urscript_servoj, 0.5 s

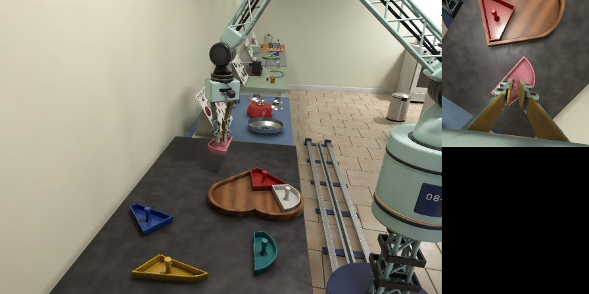R joints 96 44 103 -1 32 -128, -59 -777 144, -1 -1 -100, 53 -85 1, 16. Torso joints 227. Base. Camera 1123 -543 646, -89 -18 -42, -20 98 1
servoj([1.6828, 0.7667, 1.7976, -0.0112, 0.5636, -2.2340])
rq_move(231)
set_torso([0.227])
set_base([0.000, 0.000, 0.0000])

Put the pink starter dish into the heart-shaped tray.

servoj([1.5918, 0.7077, 1.9448, -0.0053, 0.4909, -2.2654])
rq_move(255)
set_base([0.000, 0.000, 0.0003])
